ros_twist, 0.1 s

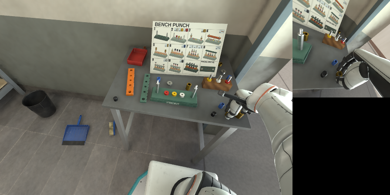R 440 -159 36, 0 0 -100, 91 -41 0, 16, tips 21 48 177, 34 85 178, 9 86 178, -14 58 84, -30 58 76. Base. Camera 15 170 597, 62 12 -78, 19 -98 0

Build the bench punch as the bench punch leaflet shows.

twist: {linear: {x: 0.014, y: 0.037, z: 0.202}, angular: {x: 0.00, y: -0.01, z: 0.17}}
gripper: {position: 0.002}
thumb: {thumb_x: 0.000, thumb_y: 0.000, thumb_z: 0.000}
index: {index_x: 0.000, index_y: 0.000, index_z: 0.000}
middle: {middle_x: 0.000, middle_y: 0.000, middle_z: 0.000}
ring: {ring_x: -0.004, ring_y: 0.003, ring_z: -0.012}
little: {little_x: -0.002, little_y: 0.001, little_z: -0.010}
cmd_vel: {linear: {x: 0.000, y: 0.000}, angular: {z: 0.00}}
